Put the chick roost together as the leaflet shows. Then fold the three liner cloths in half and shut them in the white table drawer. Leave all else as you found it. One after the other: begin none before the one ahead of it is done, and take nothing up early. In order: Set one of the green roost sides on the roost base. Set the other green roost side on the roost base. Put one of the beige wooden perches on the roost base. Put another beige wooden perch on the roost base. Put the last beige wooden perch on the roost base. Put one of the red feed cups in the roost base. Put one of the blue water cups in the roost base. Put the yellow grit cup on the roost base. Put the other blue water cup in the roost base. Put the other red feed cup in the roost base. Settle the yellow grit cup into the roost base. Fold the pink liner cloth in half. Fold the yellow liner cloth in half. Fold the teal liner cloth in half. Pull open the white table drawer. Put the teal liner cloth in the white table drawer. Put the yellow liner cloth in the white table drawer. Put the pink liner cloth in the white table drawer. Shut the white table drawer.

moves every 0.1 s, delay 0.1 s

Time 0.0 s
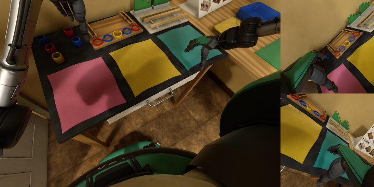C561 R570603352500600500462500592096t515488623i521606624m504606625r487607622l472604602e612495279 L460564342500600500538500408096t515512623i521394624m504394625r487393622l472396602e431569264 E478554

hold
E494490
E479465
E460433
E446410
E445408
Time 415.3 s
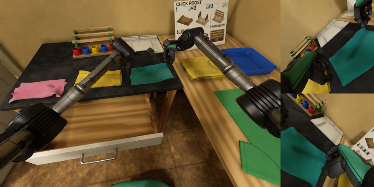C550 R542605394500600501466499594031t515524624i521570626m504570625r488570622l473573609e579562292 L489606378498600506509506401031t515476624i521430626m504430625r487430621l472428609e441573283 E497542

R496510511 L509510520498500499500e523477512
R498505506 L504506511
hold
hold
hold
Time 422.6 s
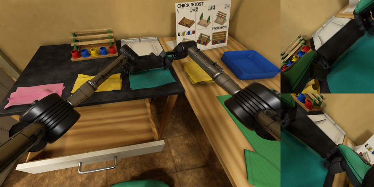C550 R540617397499600505467495594000t516542623i523556626m504557625r488550622l473552609e574565292 L492617385499600505510505401000t516457622i521443625m504443624r487447621l472445609e449570285 E497542

R501486495 L500487496t503478489i499516494r500501500l500501500
R502484494 L501484494
R501483494 L501482493i500516494
R501486495 L501485494t503477489
R500491497 L500492497
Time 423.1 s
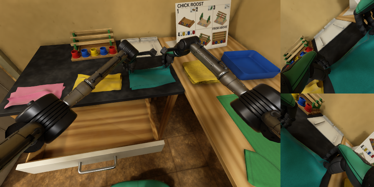C550 R540611395499600505467495594000t517541623i524555626m504557625r488549622l473551609e579565291 L492611383499600505510505401000t515457622i520443625m504444624r487448621l472446609e446570285 E497542

hold
Li498516493m501507497l500501500
Lr500501500
hold
hold
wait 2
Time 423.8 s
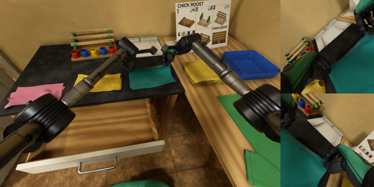C550 R540609394499600505467495594000t517541623i524555626m504557625r488549622l473551609e580565290 L492609382499600505510505401000t516457622i520443625m505444624r487449621l473447609e446570285 E497542

hold
hold
hold
hold
hold
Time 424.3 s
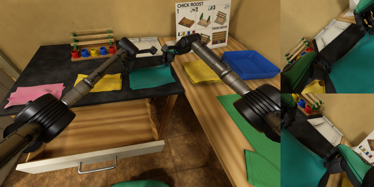C550 R540609394499600505467495594000t517541623i524555626m504557625r488549622l473551609e580565290 L492609382499600505510505401000t516457622i520443625m505444624r487449621l473447609e446570285 E497542

hold
hold
hold
hold
hold
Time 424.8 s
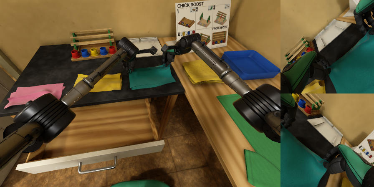C550 R540609394499600505467495594000t517541623i524555626m504557625r488549622l473551609e580565290 L492609382499600505510505401000t516457622i520443625m505444624r487449621l473447609e446570285 E497542

hold
hold
hold
Lm500507497
hold
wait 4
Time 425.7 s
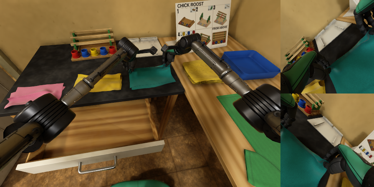C550 R540609394499600505467495594000t517541623i524555626m504557625r488549622l473551609e580565290 L492609382499600505510505401000t517457622i520443625m504445624r487449621l473447609e446570285 E497542

hold
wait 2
R502490492 L501490492
R503481484 L502481485
R503476480 L503476482
R502476479 L503476482i500517493
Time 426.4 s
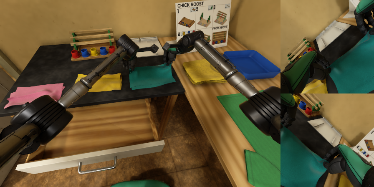C550 R541604390499600505467495594000t517541623i524555626m504557625r488549622l473551609e584566289 L493604378499600505510505401000t517456622i520443625m504445624r487449621l473447609e444571285 E497542

R503476480 L503476482
R503476480500499500500 L503476482
R503474475 L502474477m500507497e489499499
R503471468499500500500 L502471471500501500500
R503468465499501500500 L502468468e487497500
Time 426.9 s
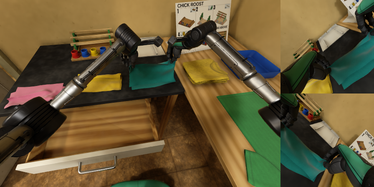C550 R543592379499600506466494594000t517541623i524555626m504557625r488549622l473551609e593565284 L494591368499600505510505401000t517456622i521443625m504445624r487449621l473447609e439571284 E497542

R502469464499502500500e522491488 L502470467499502500500e485492502
R496478465 L496478468499502500500e481494499
R490487465499502500500 L490487469499502500500e479501494
R486492465499502500500 L486492469499502500500
R484493465499502500500 L483493469499502500500
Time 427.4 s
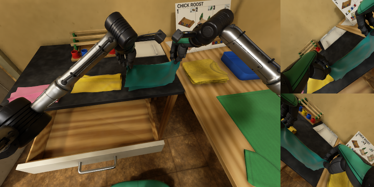C550 R541580361499600506469494595000t517541623i524555626m504557625r488549622l473551609e603563277 L492580351499600506507506400000t517456622i521443625m504445624r487449621l473447609e430570283 E497542

R473496467 L473496469500502500500
R462498469500501500500 L462499470
R455500470501500500500 L455501471500500500500
R454501472 L453501472500500500500
R454504476501500501500 L454504476
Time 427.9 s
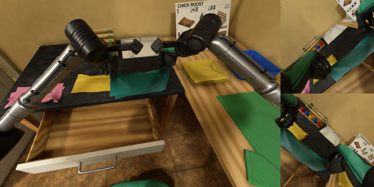C550 R525579344499600507471493595000t517541623i524555626m504557625r488549622l473551609e601566278 L475579336500600507505507400000t517456622i521443625m504445624r487449621l473447609e415575272 E497542

R454506481 L454507481501500501500e458496462
R455508483 L453508483
R456510484501499500500 L454509484501500501500
R465518488502499500500 L465517488501500500500
R477526493502500500500e488510499 L477526493502500500500e483500465
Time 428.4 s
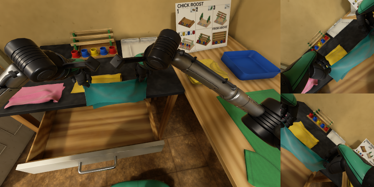C550 R502583335499600509470491595000t517541623i524555626m504557625r488549622l473551609e587571284 L452583326499600509505509401000t517456622i521443625m504446624r487449621l473447609e394573252 E497542

R484531496502500501500e494510496 L484531496502500501500
R486530497503500501500 L486532497502500501500
R490528500503500501500 L490529501502500501500
R495526504503500501500 L495526504503500501500
R498525506503500501500 L499525506504500501500t502477489
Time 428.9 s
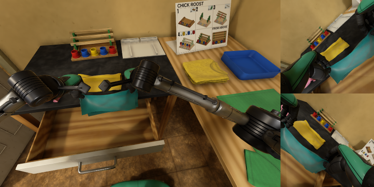C550 R494598334498599513471487595000t517541623i524555626m504557625r488549622l473551609e582576283 L445598325498599512504512401000t517456622i521443625m504446624r487449621l473447609e387572237 E497542

R500525507503500501500 L500525507504500500500
R500525506504500501500 L499525507503500500500
R499523506 L499523506503500501500i499518493r500501500l500501500
R499515503502500500500 L499515503
R500505502 L500505501
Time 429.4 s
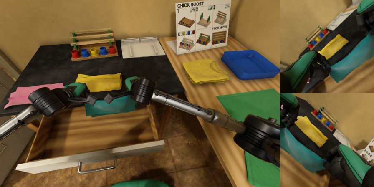C550 R493611337497598518471482594000t517541623i524555626m504557625r488549622l473551609e583581278 L444610329497598518504518402000t517455622i522443626m504446624r487450621l472448609e389576233 E497542

Lm501506498
hold
hold
Lt501477488l500501500
Lr500501500
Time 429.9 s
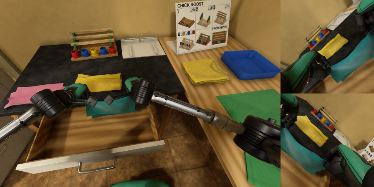C550 R493611338497598519471481594000t517541623i524555626m504557625r488549622l473551609e583581278 L444611329497598518504518402000t518455622i522443626m504447624r487450621l473448609e389576233 E497542

hold
hold
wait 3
R500507499 L500510498500499499500
R500514498 L500521497
R501519497e503503495 L500527495
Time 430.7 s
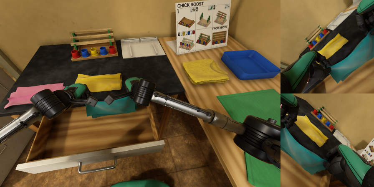C550 R493612338497598519471481594000t517541623i524555626m504557625r488549622l473551609e583581278 L444612329497598518505519402000t518455622i522443626m504447624r487451621l473449609e389576232 E497542

R501517496 L501525495501500500500
R503513491 L502519490500500500500
R503509485499500500500 L503513484499500500500
R503507481498500500500 L503509482498500500500
R503506482497500500500 L503509482497500500500
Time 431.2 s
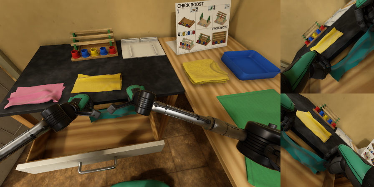C550 R494620334497598518471482594000t517541623i524555626m504557625r488549622l473551609e585584275 L445624324497598518505518402000t517455622i522443626m504447624r487451621l473449609e390579227 E497542

R503509483496500500500 L502511483496500499500
R503513484495500499500 L503513484495500499500
R503515484494500499500 L503514484494500499500
R502515484493500499500 L503514484493500499500e498497498
R502516484493500499500 L502514484493500499500e497497498
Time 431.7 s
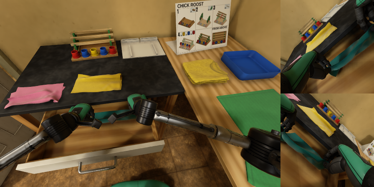C550 R496626325498599511471489595000t517541623i524555626m504557625r488549622l473551609e587586271 L446630316499599511505511401000t517455622i522443626m504447624r487451621l473449609e389578224 E497542

R502519484493500498500 L502514484493500499500e499499498
R503521483493500498500 L503516482492500499500e500500497
R503519483493499499500 L503515483493500499500
R503519483493500499500 L503516483493500499500
R503519483493500499500e501503497 L503516484493500498500
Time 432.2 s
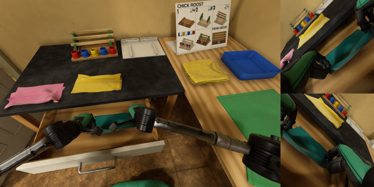C550 R497635316500600498471502596000t517541623i524555626m504557625r488549622l473551609e587588268 L448638307500600498506498400000t517455622i522443626m504447624r487451621l473449609e389577222 E497542

R502517486493500499500 L503513486493500499500
R502515489493500499500 L502510489493500499500
R501513489493500499500 L502508490494500499500
R502512490494500499500 L502508491494500499500
R501507493 L501505494
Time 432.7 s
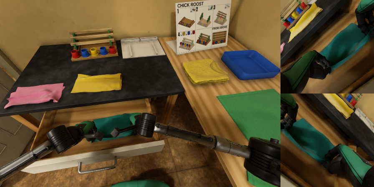C550 R498644308502599486471514595000t517541623i524555626m504557625r488549622l473551609e587589266 L449644299503599486505486401000t518455622i522443626m504447624r487451621l473449609e389578221 E497542

hold
L500500500
hold
hold
hold
R499490510504500500500 L499489509504500501500
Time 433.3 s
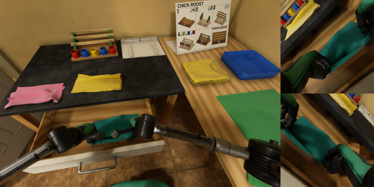C550 R499645307502599483471517594000t517541623i524555626m504557625r488549622l473551609e587589266 L450645298503598483505483402000t518455622i522443626m504447624r487451621l473449609e390578222 E497542

R498479520507500501500 L497478518508500501500
R497472525509500501500 L495472524509500501500
R497472524509500501500 L495473524509500502500
R496473524509500501500 L496474524508500502500
R496474523508500501500e498491512 L496474523508500501500
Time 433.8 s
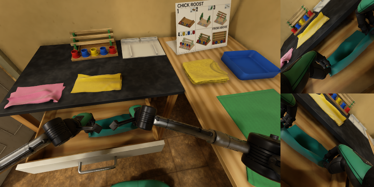C550 R497634317501600496471504596000t517541623i524555626m504557625r488549622l473551609e586587269 L448634308501600496505496400000t517455622i522443626m504447624r487451621l473449609e389577223 E497542

R496474523507500501500 L496474523507500501500
R496474523506500501500 L495474523507500501500
R496475522506500501500 L496475522506500501500
R496474522507500502500 L497476522506500501500
R497477519506500502500 L497477519506500501500
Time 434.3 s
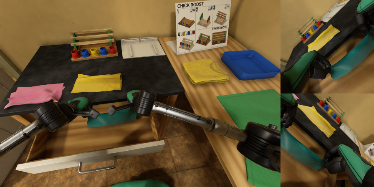C550 R495621329499600508471492595000t517541623i524555626m504557625r488549622l473551609e584584275 L445621320499600508505508400000t517455622i522443626m504447624r487451621l473449609e389577228 E497542

R498480515505500501500 L498480515506500501500
R498482512505500500500 L498482512505500501500
R498481512505500501500 L498482512505500501500
R497483513 L498483514
R497486514 L498485515e501498513
